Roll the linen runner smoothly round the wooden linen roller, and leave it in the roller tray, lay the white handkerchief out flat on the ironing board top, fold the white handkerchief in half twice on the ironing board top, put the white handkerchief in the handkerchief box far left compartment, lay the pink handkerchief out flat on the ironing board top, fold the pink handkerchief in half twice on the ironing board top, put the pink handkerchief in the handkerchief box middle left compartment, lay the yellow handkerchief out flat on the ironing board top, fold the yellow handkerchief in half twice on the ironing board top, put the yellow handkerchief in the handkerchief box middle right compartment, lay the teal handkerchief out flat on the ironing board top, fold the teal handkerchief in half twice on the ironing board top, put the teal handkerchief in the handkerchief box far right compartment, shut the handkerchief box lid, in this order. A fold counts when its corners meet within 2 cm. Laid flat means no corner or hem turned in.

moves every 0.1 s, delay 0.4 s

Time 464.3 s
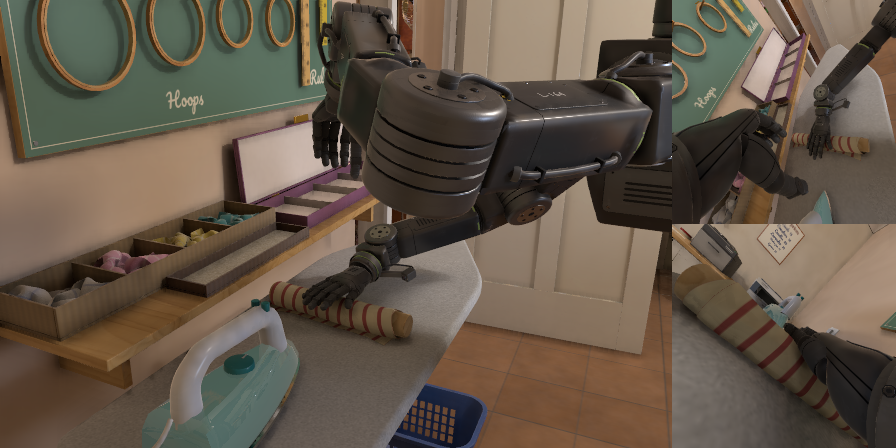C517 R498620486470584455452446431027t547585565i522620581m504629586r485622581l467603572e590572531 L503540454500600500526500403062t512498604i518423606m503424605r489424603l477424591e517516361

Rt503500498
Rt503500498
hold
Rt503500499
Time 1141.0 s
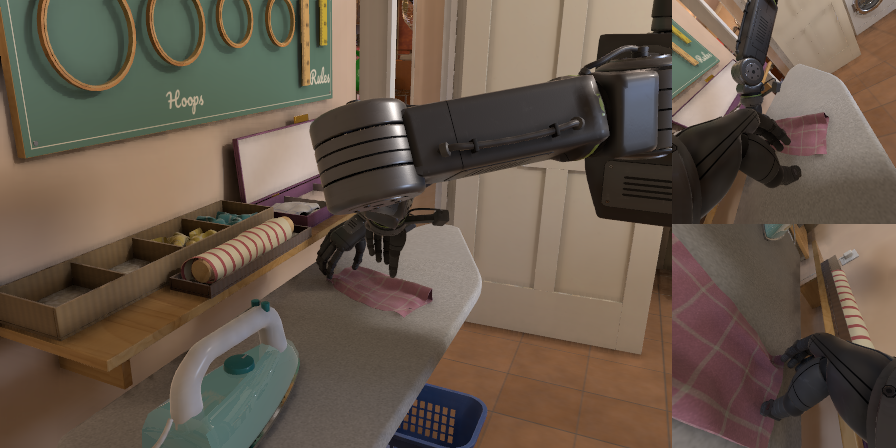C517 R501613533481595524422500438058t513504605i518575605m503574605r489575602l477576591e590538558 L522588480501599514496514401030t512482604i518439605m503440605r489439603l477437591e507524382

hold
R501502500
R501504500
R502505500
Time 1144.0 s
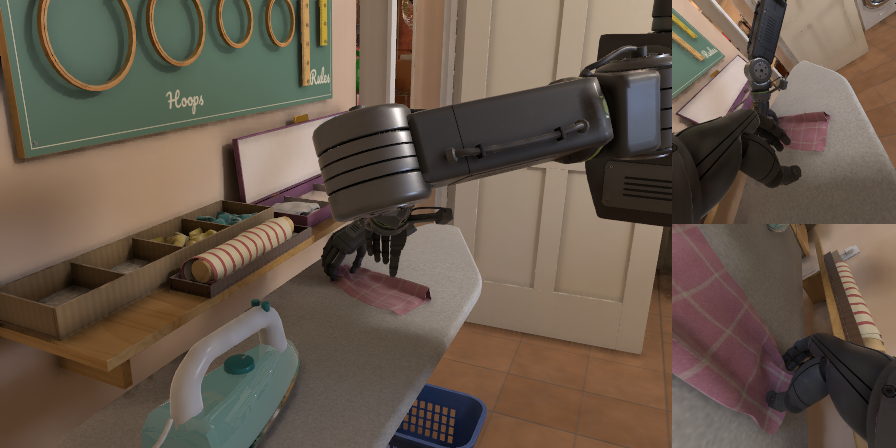C517 R502616538480595523422499438041t513516604i517572605m503567605r489564602l477566592e592540559 L522588479500599514500514401030t512482604i518439605m503440605r489439603l477437591e507525381

R502492500501500499500m500499500
R503488499r500499500
R505484498500499498500t500499500m500500501r501500500l500501500
R508482496497498497500i500499500m500501500r500502500l500503500
R514480493495497496500t500496501i500501500m500504500r500506500l500506500
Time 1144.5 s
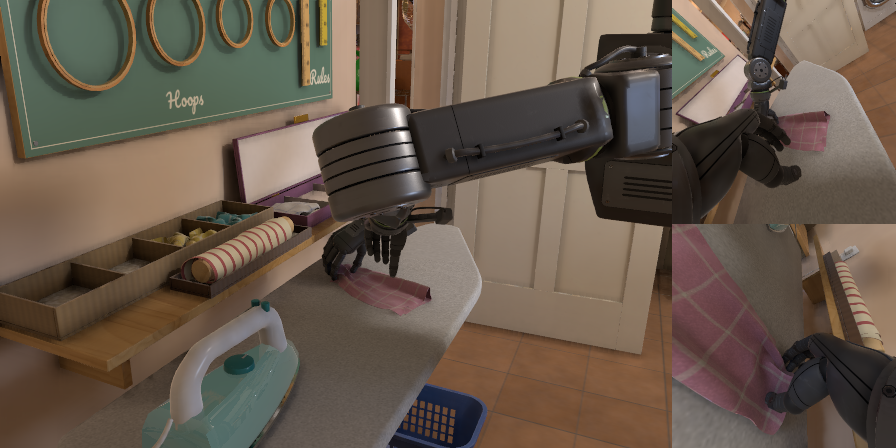C517 R502616538480595523421499438040t513515604i518569605m503565605r489562602l477563592e592539559 L522588479500599514500514401030t512482604i518439605m503440605r489439603l477437591e507525381

R521480489494496495500t500499501i500498500m500501500r500504500l500504500
R528478486494495494500
R534477482493495494500t500501500
R531480483494496495500
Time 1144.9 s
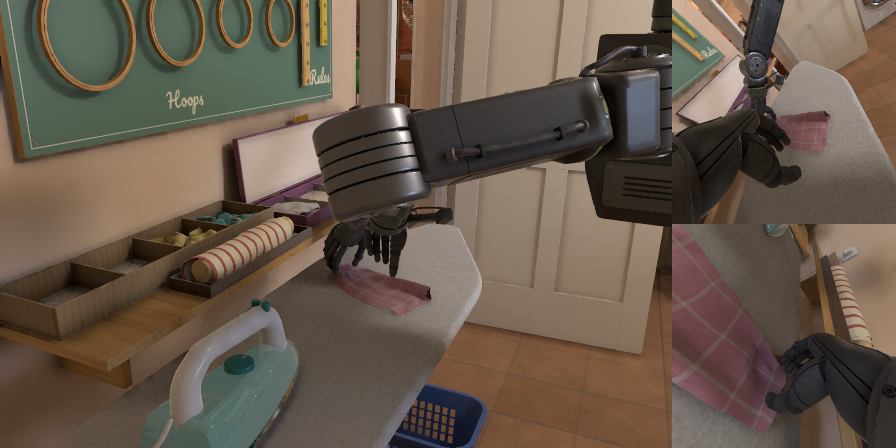C517 R503611538482596523422500438040t513514604i518568605m503565606r490562602l477564592e593537561 L522588479500599514500514401030t512482604i518439605m503440605r489439603l477437591e507525381

hold
hold
hold
R502500499
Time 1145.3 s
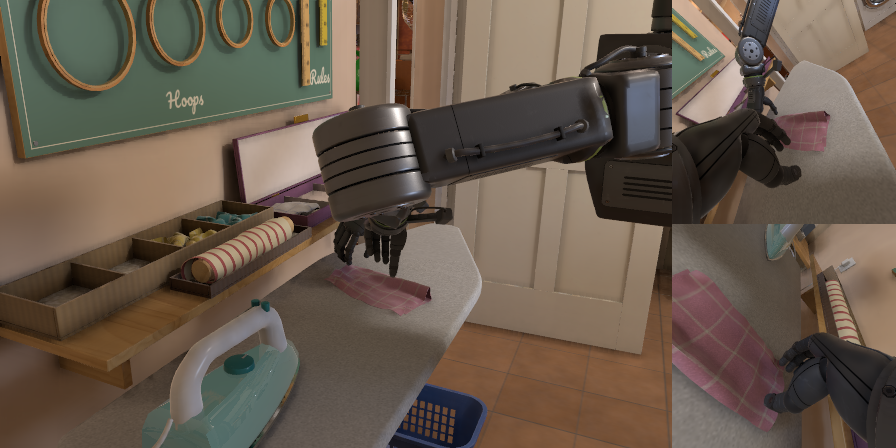C517 R510605534486598517425500434041t513513605i518566605m503566605r490566602l477568592e598533564 L522588479500599514500514401030t512482604i518439605m503440605r489439603l477437591e507525381

hold
hold
R497503506503501498500e493496498
R490509517507502495500e485496494
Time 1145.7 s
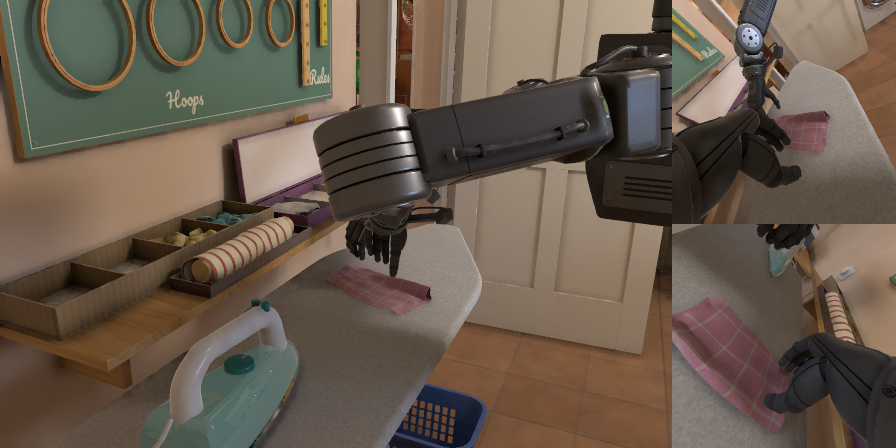C517 R515602531488598513426500433041t513513605i518566605m503566605r490566602l477568592e601531566 L522588479500599514500514401030t512482604i518439605m503440605r489439603l477437591e507525381

R485512525511503493500e477496490
R482514528513503491500e473497486
R484513525514504491500
R486513520515504491500
R490512515512503493500 L501501499
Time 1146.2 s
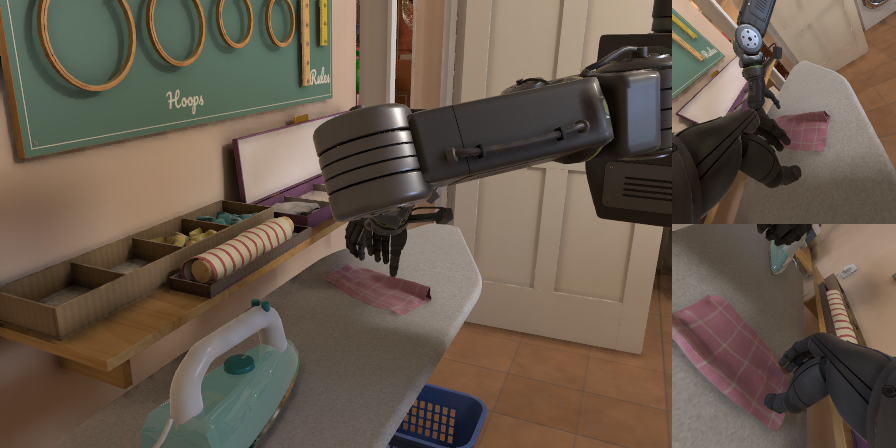C517 R515602533490598515426503433040t513513605i518566605m503566605r490566602l477568592e600531566 L522588479500599514500514401030t512482604i518439605m503440605r489439603l477437591e507525381

R494512511508502495500
R496511508
R497512506
R498511505501500500500
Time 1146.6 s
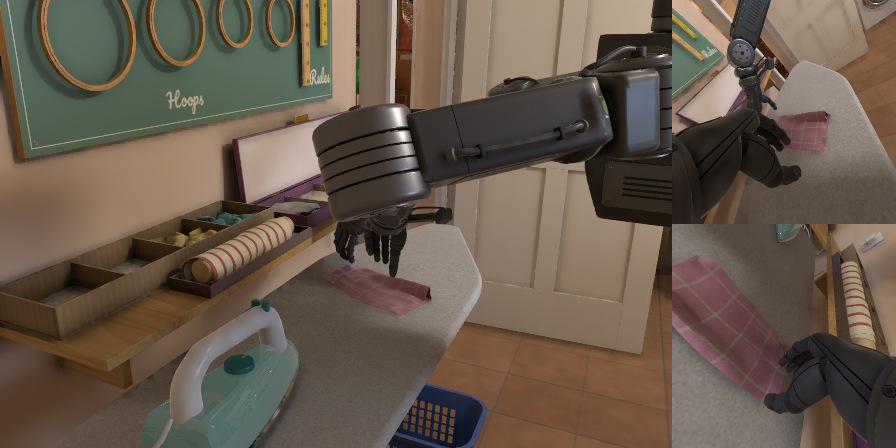C517 R510606541500596528424519437040t513513605i518566605m503566605r490566602l477568592e592530562 L522588479500599514500514401030t512482604i518439605m503440605r489439603l477437591e507525381

R499511503
R500509502
hold
hold
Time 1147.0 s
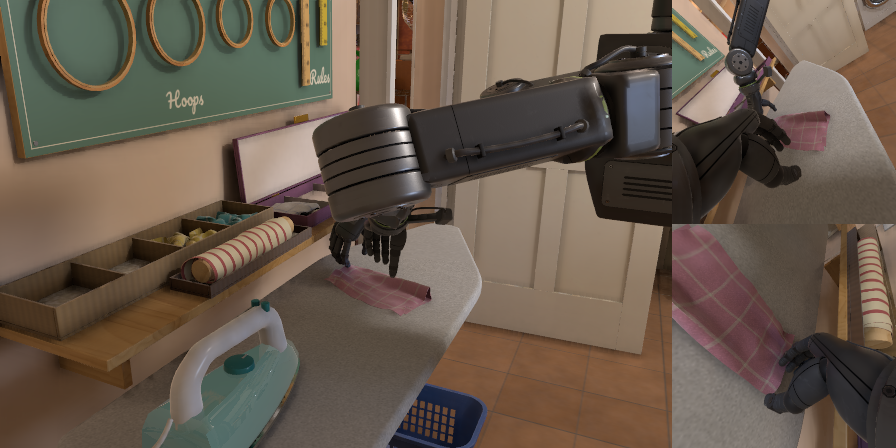C517 R508610545505594534424526440040t513513605i518566605m503566605r490566602l477568592e588531559 L522588479500599514500514401030t512482604i518439605m503440605r489439603l477437591e507525381

hold
hold
R501501500
R501503502
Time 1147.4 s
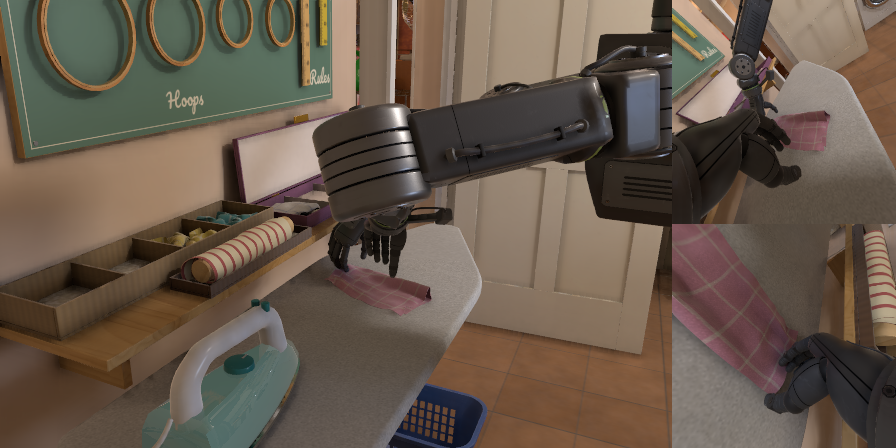C517 R507613546505594535424527440040t513513605i518566605m503566605r490566602l477568592e587533558 L522588479500599514500514401030t512482604i518439605m503440605r489439603l477437591e507525381

R501504504
R501504503
R501503502
hold
R501502500
hold
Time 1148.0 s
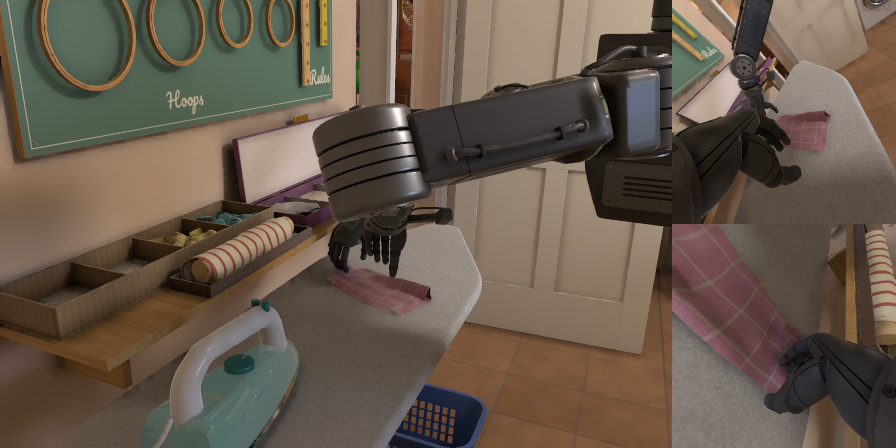C517 R507613546505594535424527440040t513513605i518566605m503566605r490566602l477568592e587534558 L522588479500599514500514401030t512482604i518439605m503440605r489439603l477437591e507525381

R501502500i500499500
R502502502
R503502503
R504501505
R504501506
R504501506
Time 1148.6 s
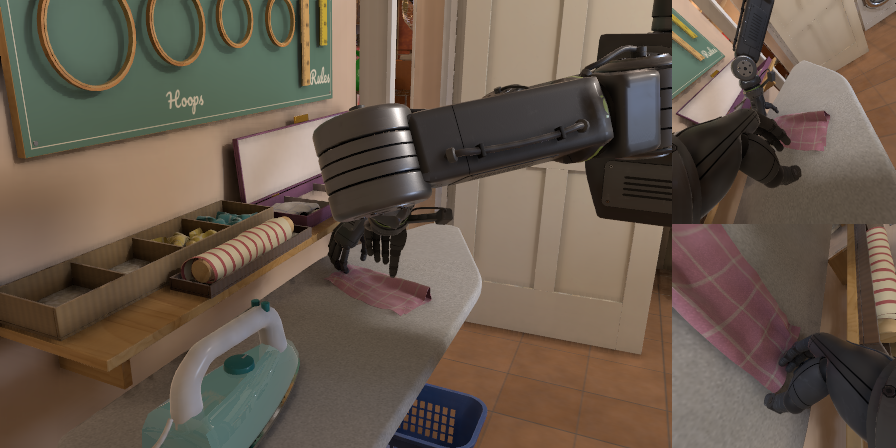C517 R507614547505594535424526440040t513513605i518566605m503566605r490566602l477568592e587534558 L522588479500599514500514401030t512482604i518439605m503440605r489439603l477437591e507525381

R504501506
R505501506i499500501
R505501506
R505502506
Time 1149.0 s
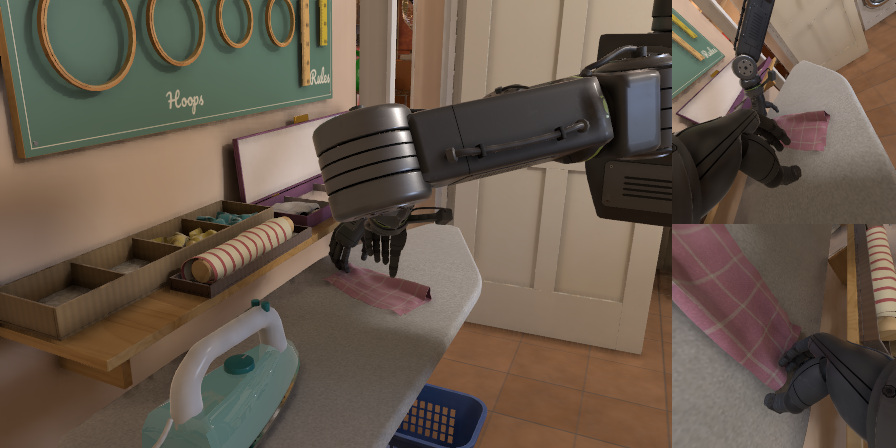C517 R508614548505594535424526440040t513513605i518566605m503566605r490566602l477568592e588534558 L522588479500599514500514401030t512482604i518439605m503440605r489439603l477437591e507525381

R504502506i500499500
hold
Ri501499499
hold
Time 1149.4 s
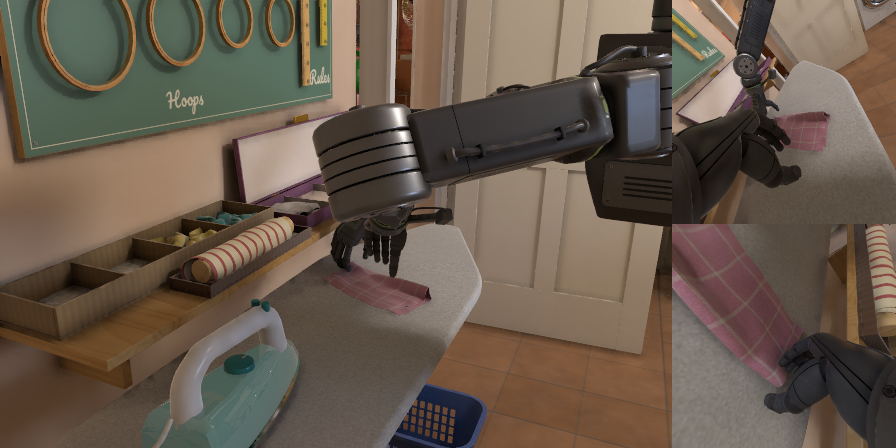C517 R509614550505594535424526440040t513513605i517566606m503566605r490566602l477568592e589534559 L522588479500599514500514401030t512482604i518439605m503440605r489439603l477437591e507525381

hold
hold
R502497500i500499500
R503493499
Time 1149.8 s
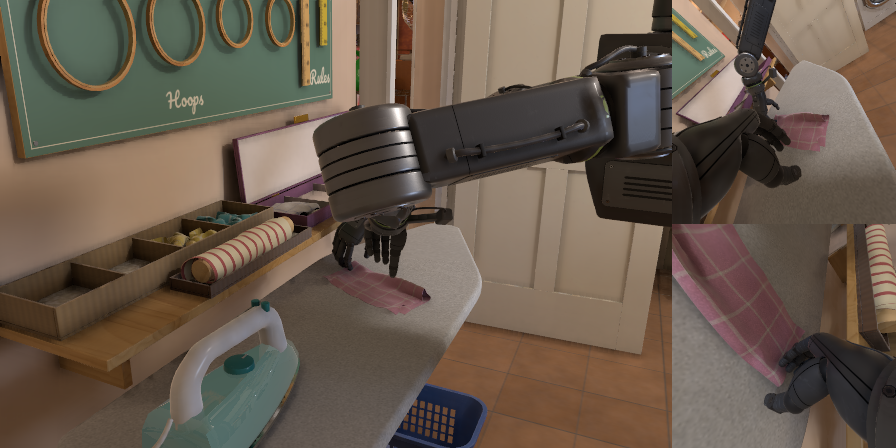C517 R509614551505594535424526440040t513513605i517566606m503566605r490566602l477568592e590534559 L522588479500599514500514401030t512482604i518439605m503440605r489439603l477437591e507525381

R503489499
R504487497m500499500l500499500
R506486496497500501500
R510486494494499502500t500501500r500499500
R516487491491499503500
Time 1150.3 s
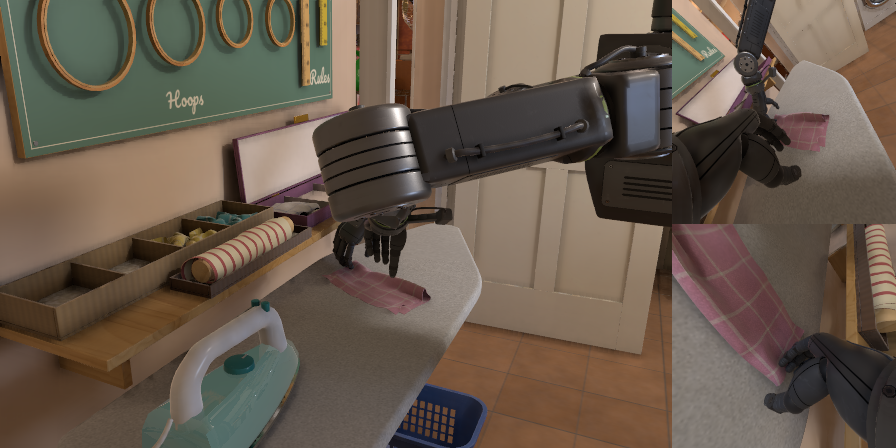C517 R510613551505594535424526440040t513513605i518565605m503566605r490566602l477568592e590534560 L522588479500599514500514401030t512482604i518439605m503440605r489439603l477437591e507525381

R522488488489498504500m500499500l500499500
R529489481489498504500
R535489475489498504500r500499500
R542489468489498503500i500499500e538494516
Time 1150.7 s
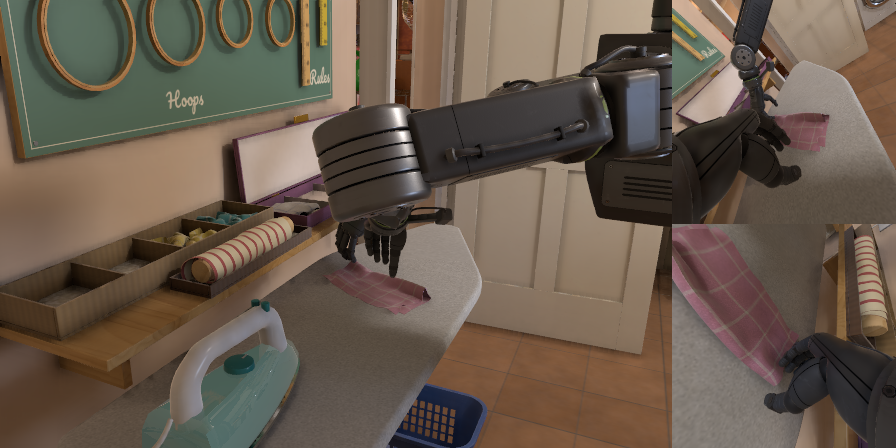C517 R512609550504595532424524439039t513513605i518565605m503565605r490566602l477567592e593532562 L522588479500599514500514401030t512482604i518439605m503440605r489439603l477437591e507525381

R547488464488498503500t500501500r500499500l500499500e540493516
R552488459488498503500t500505499i500498500m500498499
R553489459488498503500t500501500i500499500m500499500
R541492468491499502500
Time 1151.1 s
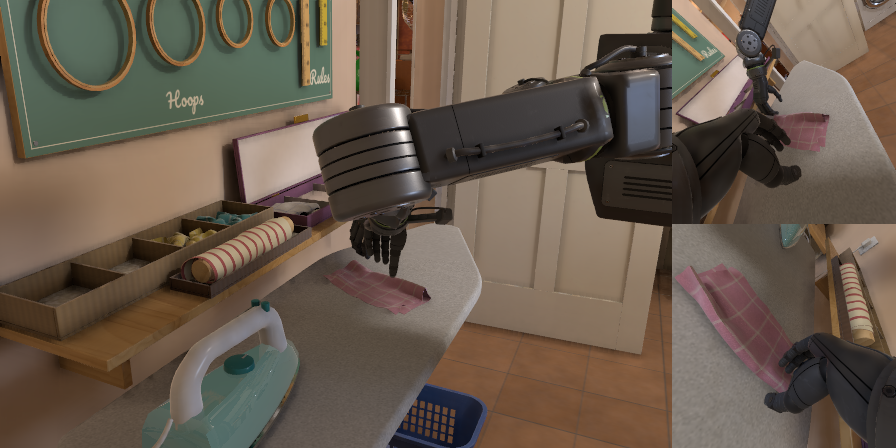C517 R520605544499598521425513436038t513514605i518565605m503564605r490565602l477567592e602531567 L522588479500599514500514401030t512482604i518439605m503440605r489439603l477437591e507525381

Rm500501500
hold
R504500496
hold
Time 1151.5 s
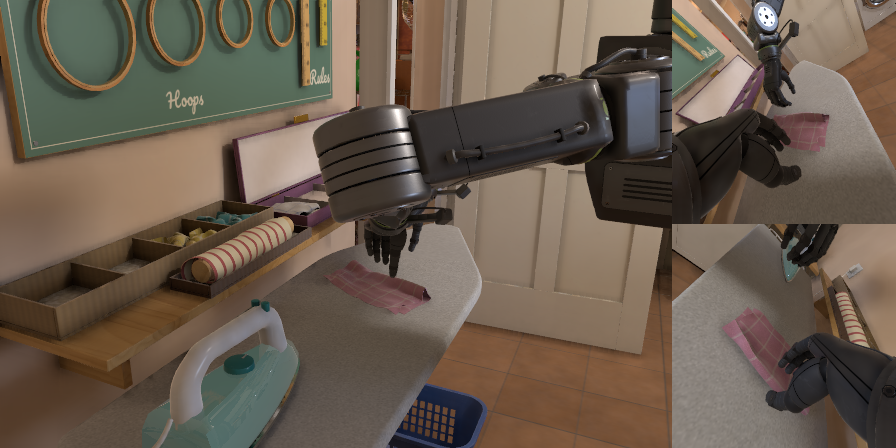C517 R535602532495599510426503433034t513516604i517563605m503563605r490564602l477566592e614529571 L522588479500599514500514401030t512482604i518439605m503440605r489439603l477437591e507525381

hold
R503504486503501502500
R504508474506502505500t500501500r500499500
R505511463508502507500m500499500
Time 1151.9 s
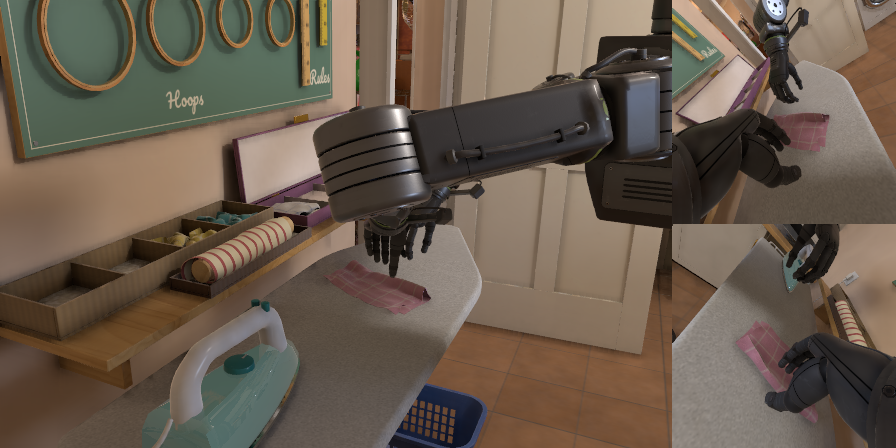C517 R539601529494600507426500433036t513515605i517563605m503564605r490564602l477566592e619529572 L522588479500599514500514401030t512482604i518439605m503440605r489439603l477437591e507525381

R504512460508503508500m500501500l500499500
R504512463508503509500m500499500
R504513468509503509500m500501500
R502513475509503509500i500499500m500499500
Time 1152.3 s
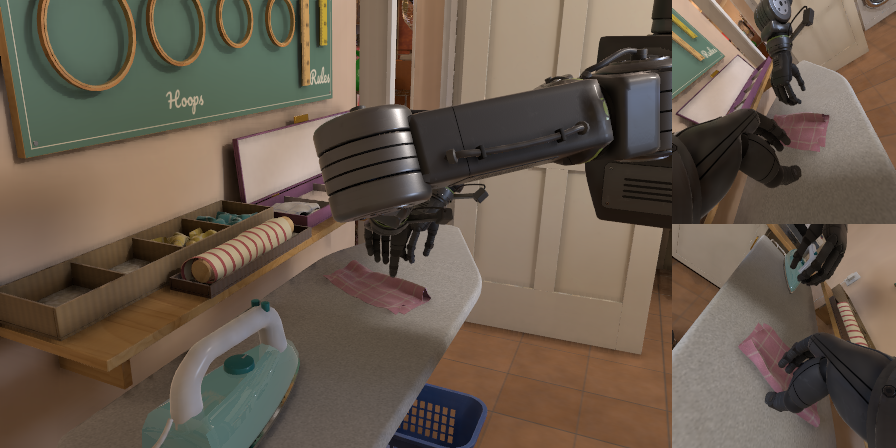C517 R539602525493599510425501434036t513516605i517563605m503564605r490564602l477566592e619530572 L522588479500599514500514401030t512482604i518439605m503440605r489439603l477437591e507525381

R501513482509503509500
R500514488506503507500
R500514494
R500514497
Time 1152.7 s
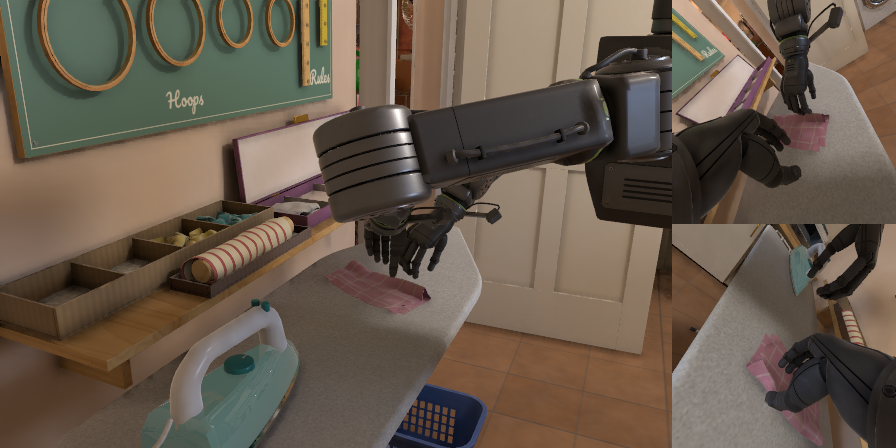C517 R540606514485597519423501436035t513516605i517563605m503564605r490564602l477565592e617538570 L522588479500599514500514401030t512482604i518439605m503440605r489439603l477437591e507525381

R500515499501500501500
R499515500
R498515500
R498511500
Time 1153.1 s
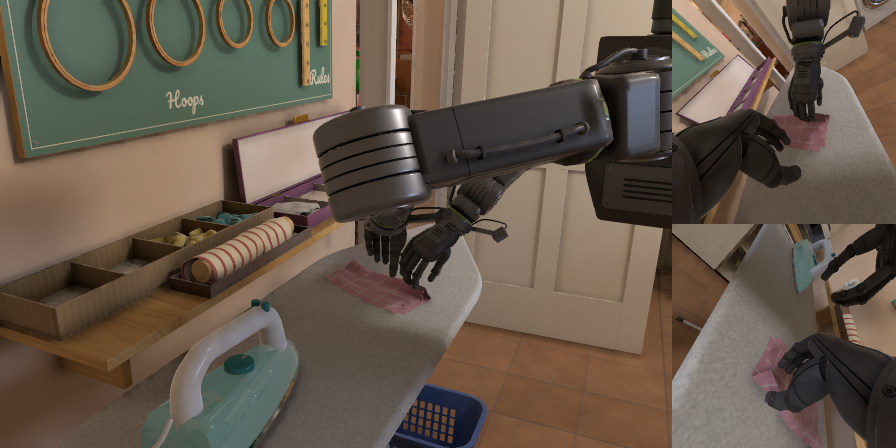C517 R540610511479594526421499438034t513516605i517563605m503563605r490564602l477565592e616546567 L522588479500599514500514401030t512482604i518439605m503440605r489439603l477437591e507525381

hold
hold
hold
hold
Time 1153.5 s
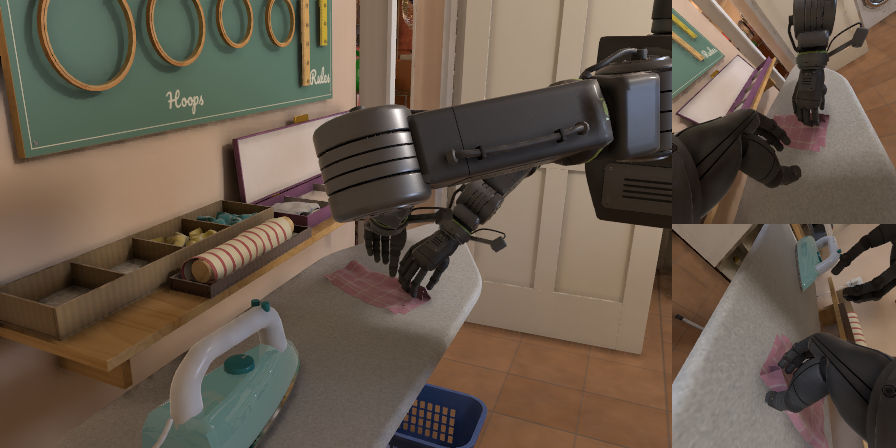C517 R539614511479594526421499438034t513516605i517563605m503563605r490564602l477565592e616548565 L522588479500599514500514401030t512482604i518439605m503440605r489439603l477437591e507525381

Rt500503500i500498500m500498500r500497500l500498500
Rt500505500i500496500m500496500r500495500l500496500
R501500499m500496500r500495500
Rt500501500i500498500m500498500r500496500l499496500
Rt500505499i500498500m500499500r500495500l499495500
Rt499501500m500498500r500499500l500499500
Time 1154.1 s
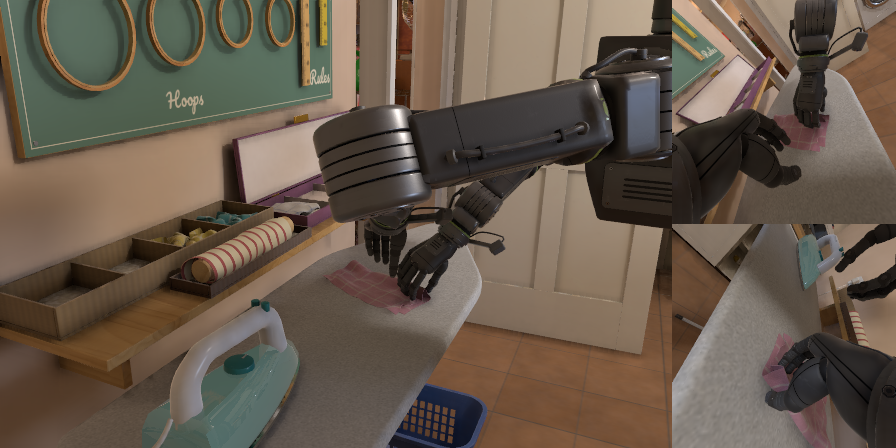C517 R539615511478594526421499438034t513516605i517562605m503563605r490563602l477565592e615549565 L522588479500599514500514401030t512482604i518439605m503440605r489439603l477437591e507525381

Rt500504499m500499500r500497500l500496500
Rt501511497i500495499m500497499r500498500
Rt500502500i500497500m500496500r500499500l500498500
Rt499501501i500497501r500497500l500497500
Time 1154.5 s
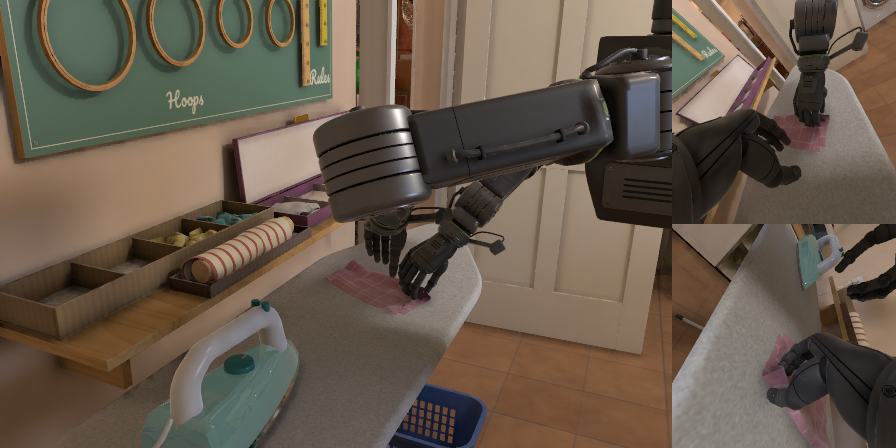C517 R539615511478594526421499438026t513521604i517559605m503559605r490557602l477559592e615549565 L522588479500599514500514401030t512482604i518439605m503440605r489439603l477437591e507525381

R502500500t499499502i500498501m500497501
Rt500499500i501500500m500501500r500496500l500496500
Rt501509497i500495498m500497499r500495500l500495500
Rt500501500i500498500m500498500r499500500l500500499
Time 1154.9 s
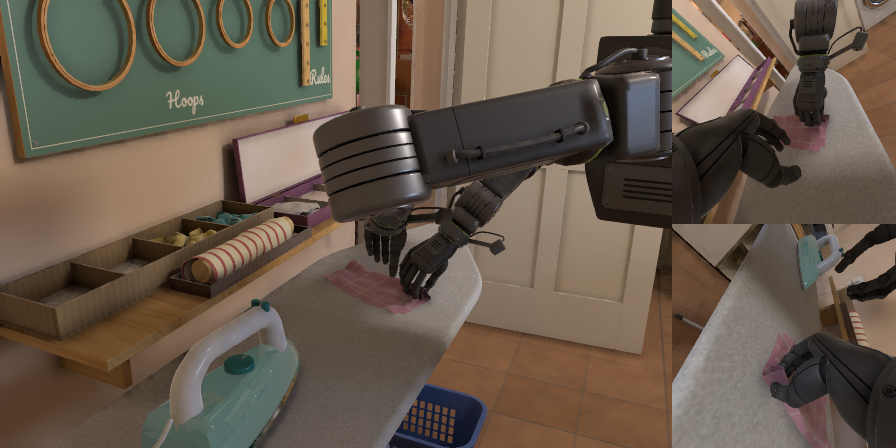C517 R539615511478594526421499438014t514528603i517555605m503556604r490554602l477556592e615549565 L522588479500599514500514401030t512482604i518439605m503440605r489439603l477437591e507525381

Rt500504500i500497500m500499500r500498500l500498500
Rt501508498i500496499m500499500
Rt502517493i499491496m500496498r500497500l500497500
R500500500i499492497m500495498r500497500
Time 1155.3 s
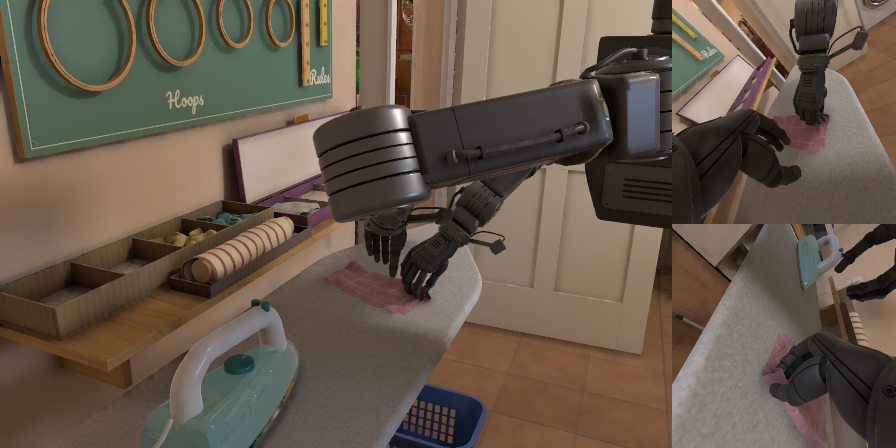C517 R539615511478594526421499438013t513528604i518553605m503554605r490550602l477552592e616549565 L522588479500599514500514401030t512482604i518439605m503440605r489439603l477437591e507525381

Rt501511495l500498500
hold
Ri500492498
Rl500499500
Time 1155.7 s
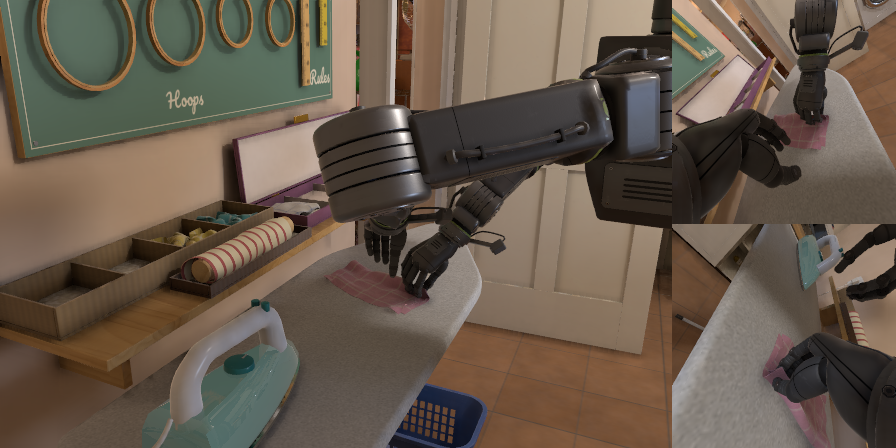C517 R539615511478594526421499438002t514536602i518548604m503551604r490548602l477550592e616549565 L522588479500599514500514401030t512482604i518439605m503440605r489439603l477437591e507525381

Rm500498500
Rt501511495i500492497r500499500
Ri500491497m500497500
Rt501512495l500499500
hold
Rr500499500
Rt501513495m501497499l500499500
Ri499490497
Rr500499500
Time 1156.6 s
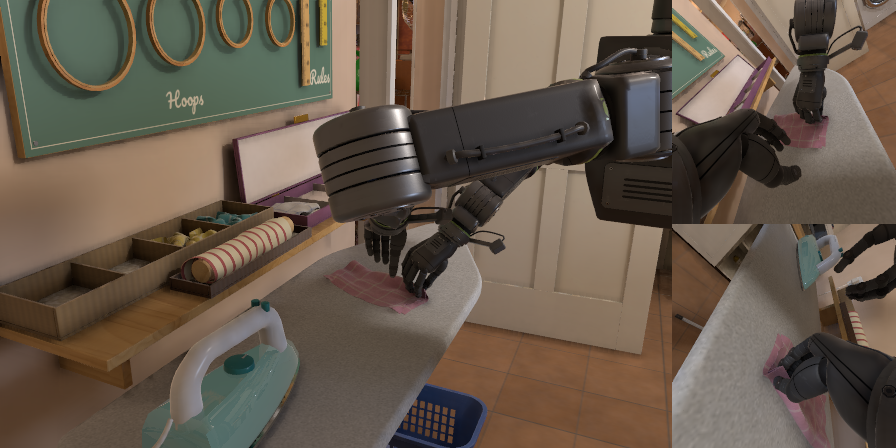C517 R539615511478594526421499438000t513536602i518548605m503548604r490545602l477547592e615549565 L522588479500599514500514401030t512482604i518439605m503440605r489439603l477437591e507525381

Ri499489496m500496498l500499500
Rt501514494r500499500
R501498500498500500500 L500501498500498498500t500504500i500497500m500496500r500497500l500497500
R501493501495499500500m500496499 L498501495500494493500
R500487502492498500500 L496501492500490489500t500505500i500495500m500495500r500495500l500495500
R500483502491498499500 L495501490500488486500t500505500i500496500m500496500r500496500l500496500
R500482502490498499500r500499500l500499500 L495502489500487484500t500505500i500496500m500496500r500496500l500496500
R501482502489498499500i499489496 L495502489499487483500t500505500i500495500m500495500r500495500l500495500
R501482503489499500500 L495501489500487483500
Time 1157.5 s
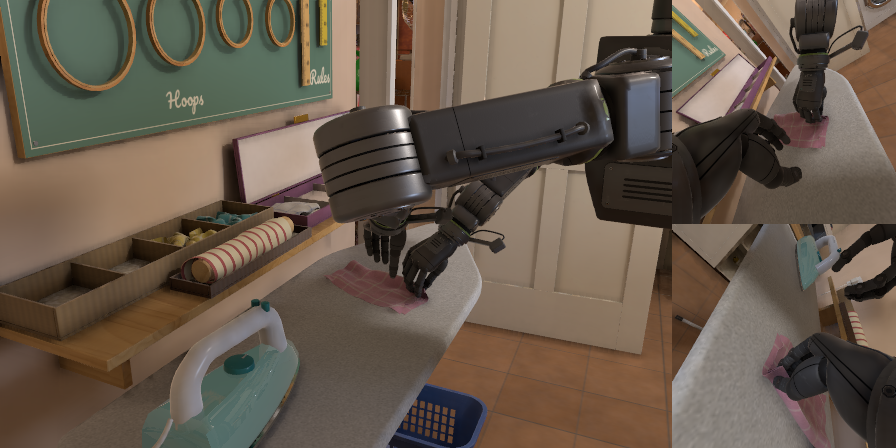C517 R539614511478594525421499438000t513536603i518549605m504548604r490544602l477545592e616548565 L522588479502599514502514401035t512484604i518437605m503437605r489437603l477435592e507525380

R501481503489499500500e506480507 L495501490502488483500
R500480502488500500500e506481507 L495502490504489483500
R500479502488500500500m500496498e506481506 L495502489506489482500
R500480501488501501500e506483506 L495503489506489482500
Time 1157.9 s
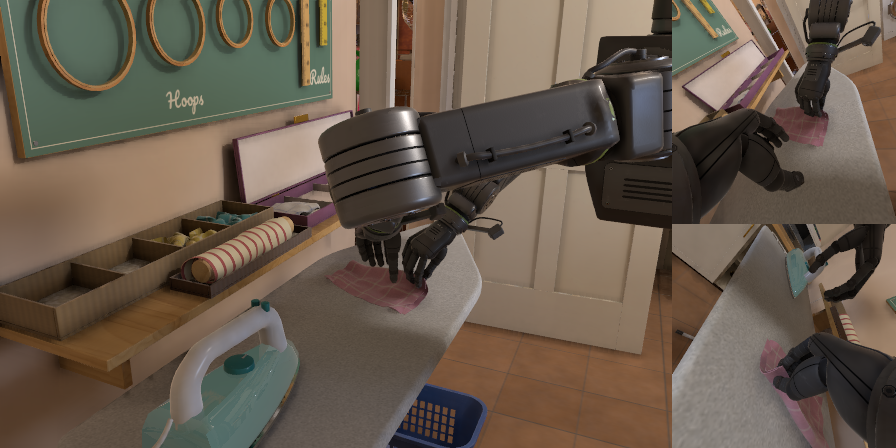C517 R539609511479597515423493437000t513536603i518549605m503548605r490543602l477545592e618544568 L520588476516598515517512402045t512490604i518432605m503432605r489432603l477430592e509525376

R500479502488501501500e506483506 L494502489507489482500
R500479502488501501500 L494502490506489483500
R500478502488501500500 L493502490506489483500
R500478502488501500500 L493501491506488483500
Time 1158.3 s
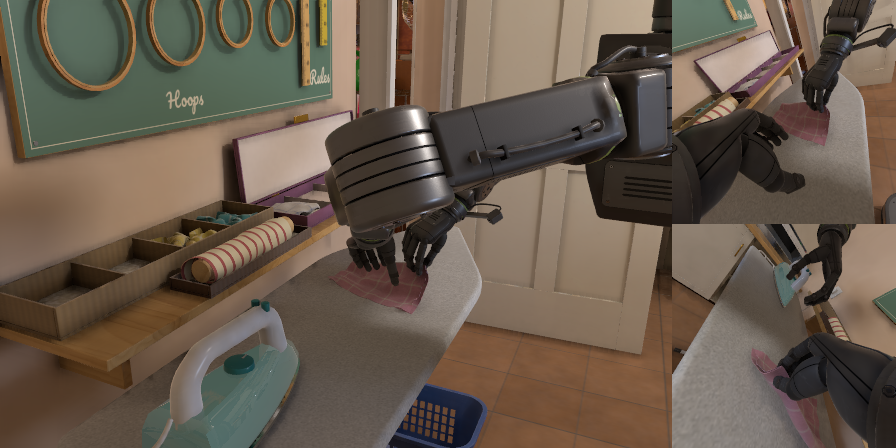C517 R539602512479598503423485437000t513536603i518549606m503548605r490543602l477544592e620538570 L519588473532593520531510405049t512491604i518430605m503429605r489429603l477427592e511525372

R501478502488500500500 L494501490507488482500
R501478503488500500500 L495502490507489482500
R500478504488500501500 L496503490507489482500
R499477504488501501500e507484503 L497503491507489482500
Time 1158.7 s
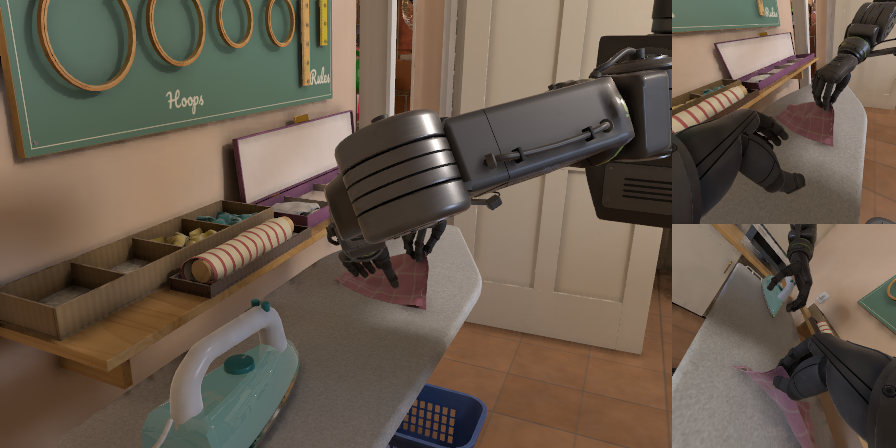C517 R538596512478597491423477441000t513536603i518549606m503548605r490543602l477544592e622533572 L517588470545584531543509410049t512491604i518430605m503429605r489429603l477427592e513526368

R499478505488501501500e511495501 L497503491506489482500
R499481504490501500500 L497502492505490485500
R500488502493501500500
hold
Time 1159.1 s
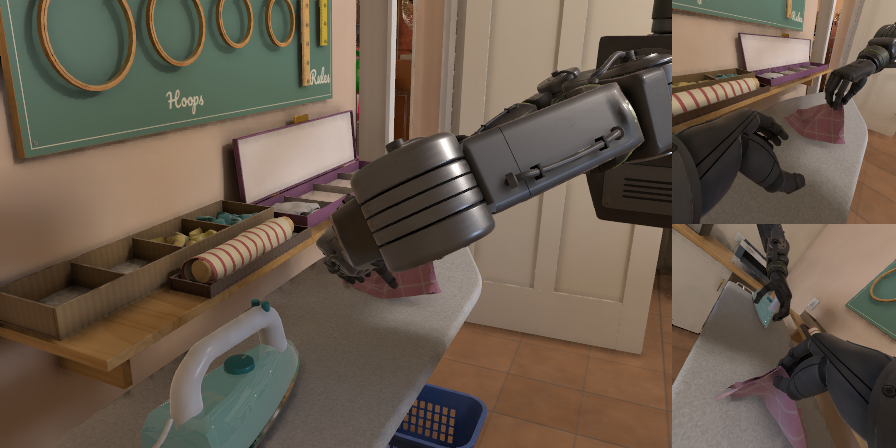C517 R538589512478595478423470444000t513537603i518549606m503548605r490543602l477544592e623526573 L516588468556572542555506417049t512491604i518430605m503429605r489429603l477427592e517530363

L501501499501499498500
R501500500499500500500
hold
hold
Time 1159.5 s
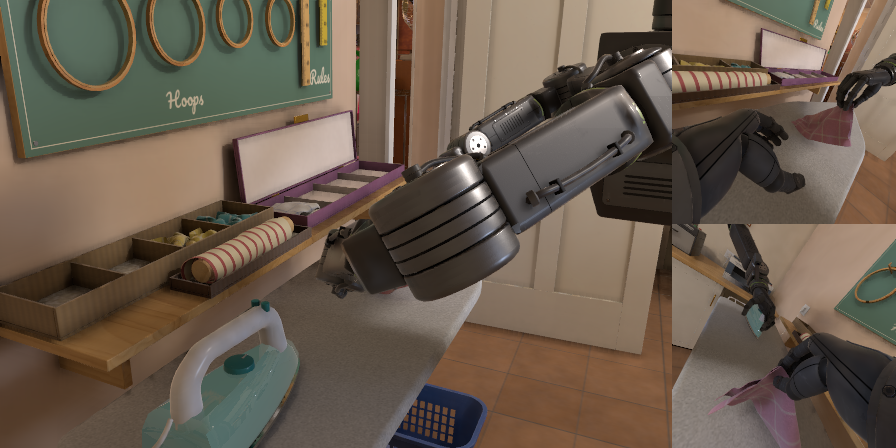C517 R538583514478592469422464449000t513537603i518549606m503548605r490543602l477544592e626524574 L515588466562559552564500423049t512491604i518430605m503429605r489429603l477427592e521534360

hold
hold
R502500500499505499500
R503499500497510498500e501489502
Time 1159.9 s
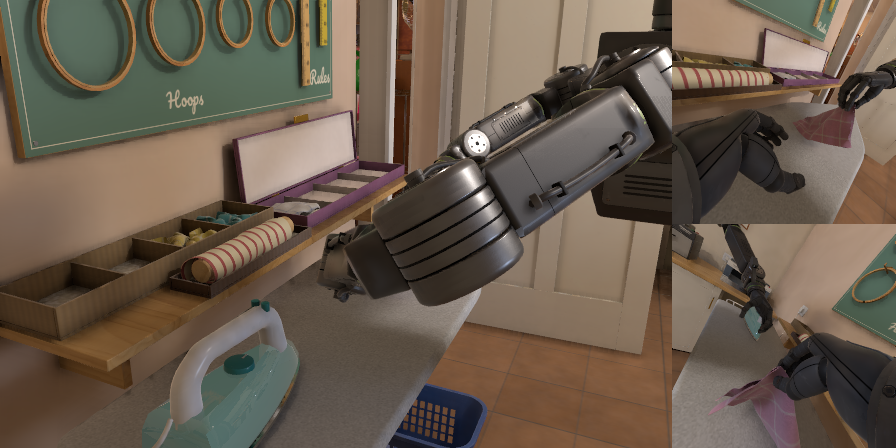C517 R538582514477592467422463449000t513537603i518549606m503548605r490543602l477544592e626525574 L515589466562558553565500424049t512491604i518430605m503429605r489429603l477427592e521534360

R504498500496515497500
R505498500495517496500
R504497501495518496500
R503497502495518497500
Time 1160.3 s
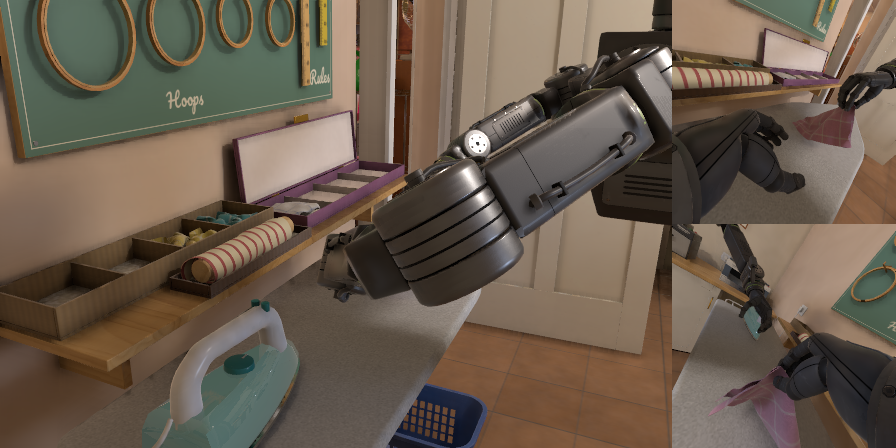C517 R538582514477592467421463451000t513537603i518549606m503548605r490543602l477544592e626525574 L515589466562558553565500424049t512491604i518430605m503429605r489429603l477427592e521534360

R503497503495518497500
R503498503495519497500
R503498502495519497500
R502498501495519497500
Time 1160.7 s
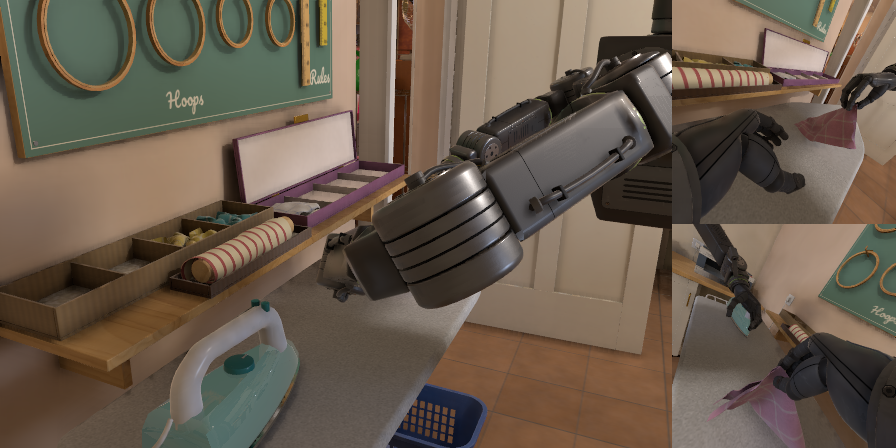C517 R539581514476591467412465467000t513537603i518549606m503548605r490543602l477544592e630527574 L515588466562558553565500424049t512491604i518430605m503429605r489429603l477427592e521535360

R502498501495518497500
R502497501495518497500
R502497501495518496500
R502496501495518496500
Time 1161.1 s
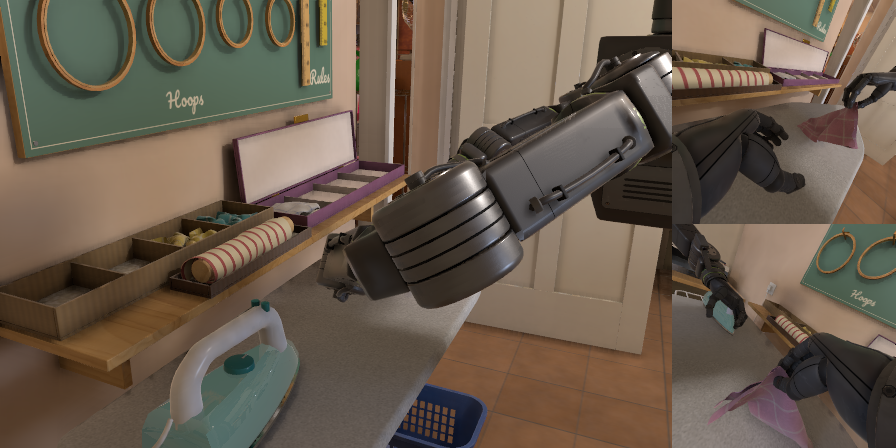C517 R539580515473590467407467486000t513537603i518549606m503548605r490543602l477544592e635534572 L515588466562558553565500424049t512491604i518430605m503429605r489429603l477427592e521535360

R503497501495518496500
R503498501495518496500
R503498501495518497500
R502498501495518497500
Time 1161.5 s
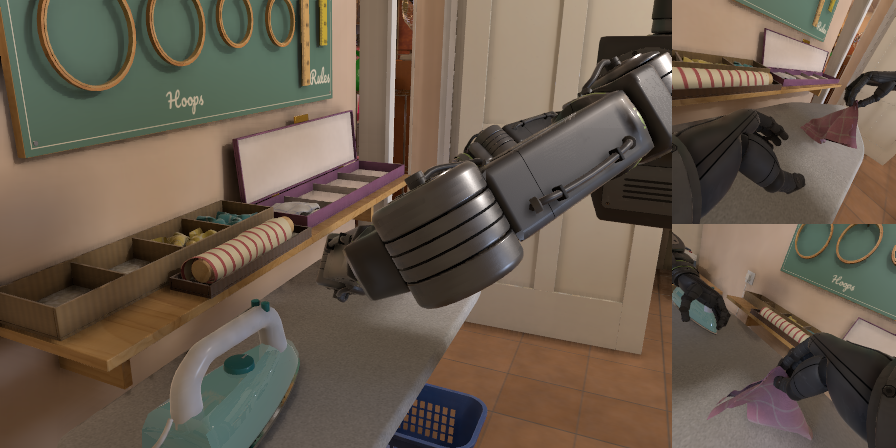C517 R540579515470590468405470506000t513537603i518549606m503548605r490543602l477544592e637538571 L515588466562558553565500424049t512491604i518430605m503429605r489429603l477427592e521535360

R502498501495518497500
R502498501495518496500
R502498501495518496500
R502498500495517496500
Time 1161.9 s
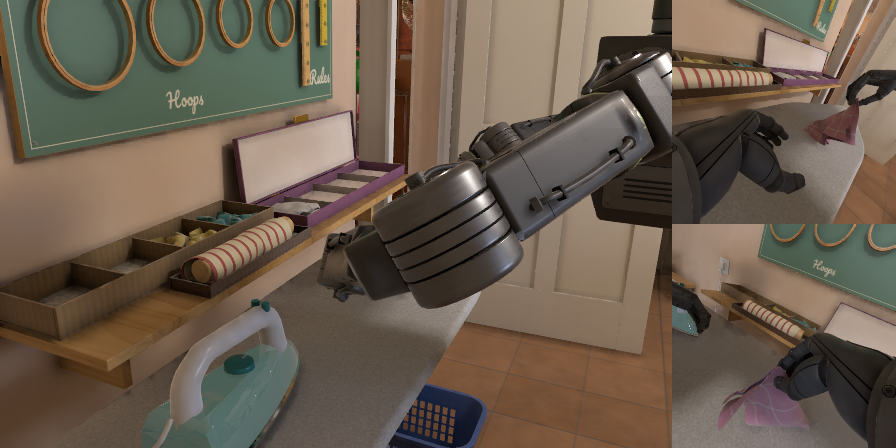C517 R540578516467589469407475526000t513537603i518549606m503548605r490543602l477544592e636541570 L515588466562558553565500424049t512491604i518430605m503429605r489429603l477427592e521535360

R502499500497513497500
hold
hold
hold
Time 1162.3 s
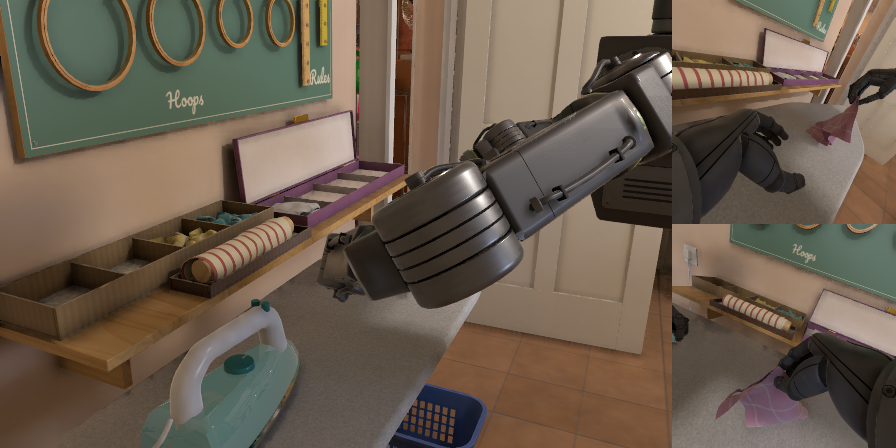C517 R540577516465589470413481544000t513537603i518549606m503548605r490543602l477544592e634545569 L515588466562558553565500424049t512491604i518430605m503429605r489429603l477427592e521535360

hold
hold
hold
hold
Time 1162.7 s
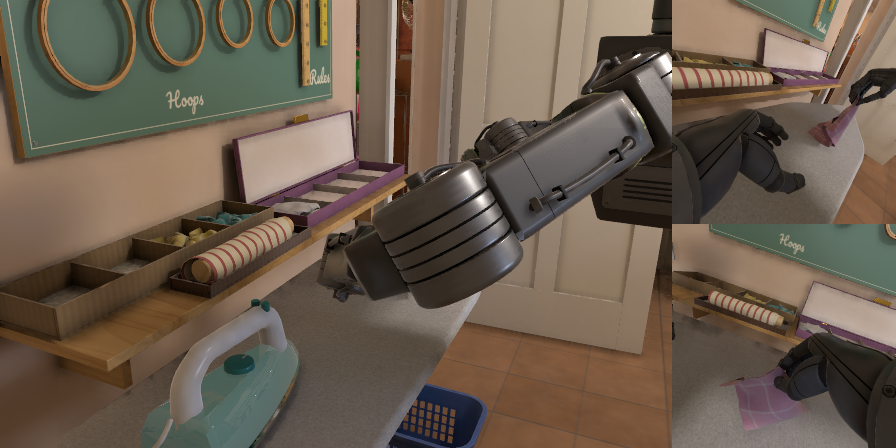C517 R541577516464589471417484553000t512537603i518549606m503548605r490543602l477544592e632547568 L515588466562558553565500424049t512491604i518430605m503429605r489429603l477427592e521535360

hold
hold
hold
hold
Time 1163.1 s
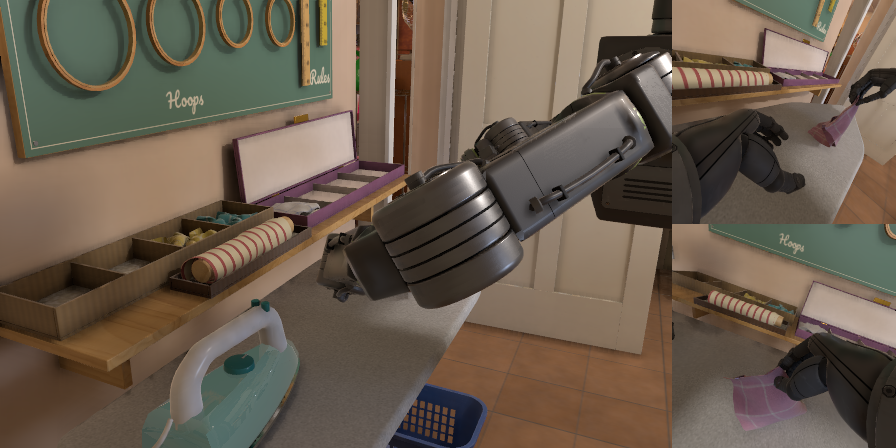C517 R541577516464589472417483553000t512537603i518549606m503548605r490543602l477544592e632547568 L515588466562558553565500424049t512491604i518430605m503429605r489429603l477427592e521535360

hold
L504499511499496501500t500498500r500501500l500502500
L508497524499493501500i500503500m500503500r500503500l500503500
L513494534499490501500t501495500i500502500m500501500
L515493536500489501500t501490499i500505500m500502500r500503500l500503500e462452549
L514493532499488502500t500499500i500501500m500501500e462444558
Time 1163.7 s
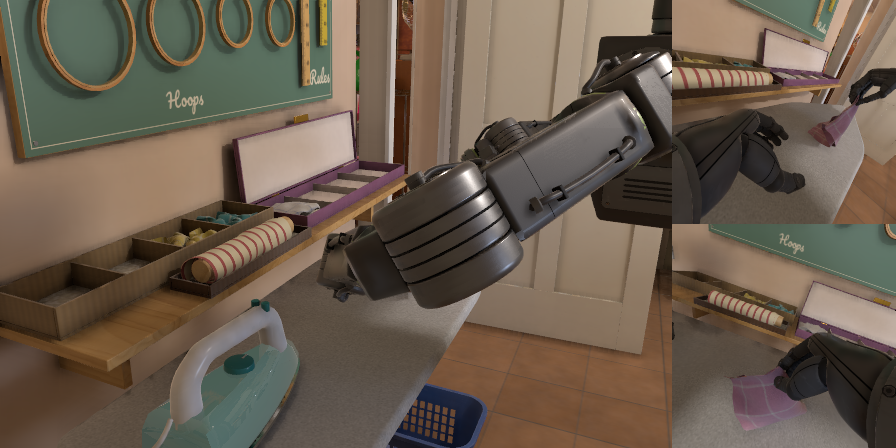C517 R541577516464589472417483552000t512537603i518549606m503548605r490543602l477544592e632547568 L515588466562558553565500424049t512491604i518430605m503429605r489429603l477427592e521535360

L511495527498487503500t500495500i500504500m500503500r500503500l500503500e469449559
Re501498500 L510499524497487503500t500502501i500502500m500502500e476460557
L509500523497488503500t500498500m500501500
L510502523497491502500t500502500m500502500
